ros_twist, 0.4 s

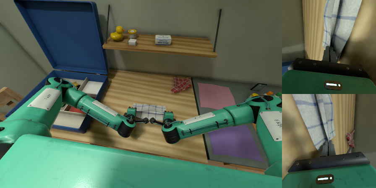R 471 -102 23, 79 0 -61, 61 0 79, 2. L 467 108 22, 79 0 -61, -61 0 -79, 2. Base. Head 9 52. Camera 130 12 648, 61 9 -79, 15 -99 0

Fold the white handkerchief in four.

right_twist: {linear: {x: 0.002, y: -0.001, z: 0.000}, angular: {x: 0.01, y: 0.25, z: -0.02}}
right_gripper: {position: 0.000}
left_twist: {linear: {x: 0.001, y: -0.001, z: -0.003}, angular: {x: 0.00, y: 0.25, z: 0.00}}
left_gripper: {position: 0.000}
cmd_vel: {linear: {x: 0.000, y: 0.000}, angular: {z: 0.000}}
head: {pan: 0.00, tilt: 0.00}
